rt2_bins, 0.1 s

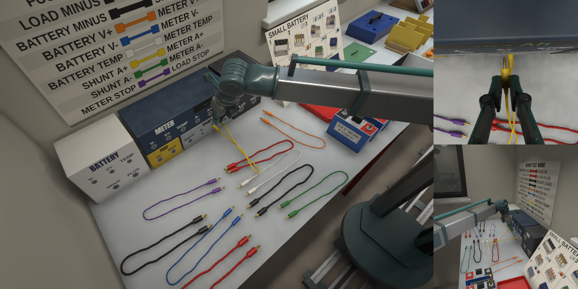R 537 -685 123, 0 -36 -93, -100 -1 0, 11. Base. Camera 850 -234 700, -33 -51 -80, -79 61 -6

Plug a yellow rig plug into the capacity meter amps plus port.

0 128 126 127 128 128 128 255 128 128 128
